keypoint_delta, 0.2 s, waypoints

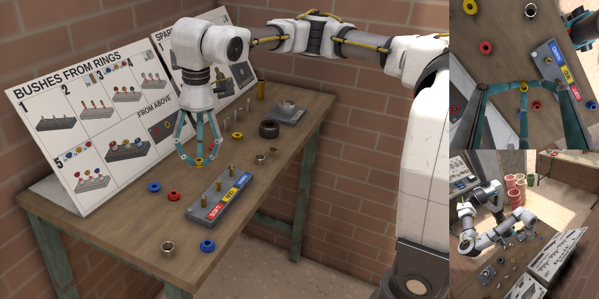R -60 518 762, 0 100 0, -3 0 -100, 18, tips 0 -16 200, 13 7 200, -14 7 200. Base. Camera 573, 0 54 84, 100 0 0

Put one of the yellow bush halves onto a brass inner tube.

R507471489499500486500500516t500505499i495498498m507497498 B500500500
